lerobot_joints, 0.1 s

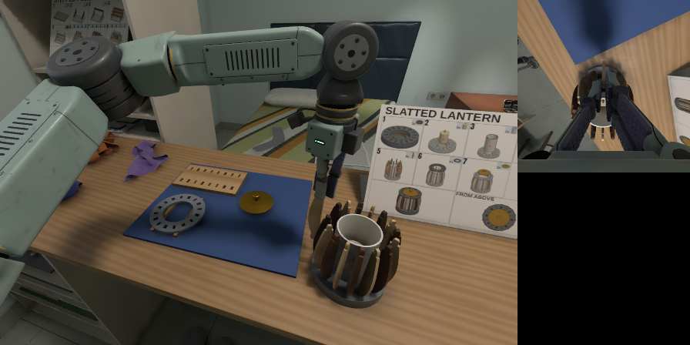R joints -4 114 87 89 66 93 -145, 611 -367 971, 0 0 -100, 86 -51 0, 5. Torso joints 617. Base. Camera 232 -313 1265, 81 16 -57, 17 -98 -2
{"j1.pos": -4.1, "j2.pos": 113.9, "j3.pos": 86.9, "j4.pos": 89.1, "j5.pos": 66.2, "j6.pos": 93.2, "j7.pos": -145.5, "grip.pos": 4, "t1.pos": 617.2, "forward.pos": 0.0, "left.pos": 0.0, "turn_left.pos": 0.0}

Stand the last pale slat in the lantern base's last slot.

{"j1.pos": -1.1, "j2.pos": 113.7, "j3.pos": 87.8, "j4.pos": 88.4, "j5.pos": 66.4, "j6.pos": 92.3, "j7.pos": -147.4, "grip.pos": 0, "t1.pos": 617.2, "forward.pos": -0.2, "left.pos": 0.0, "turn_left.pos": 0.0}
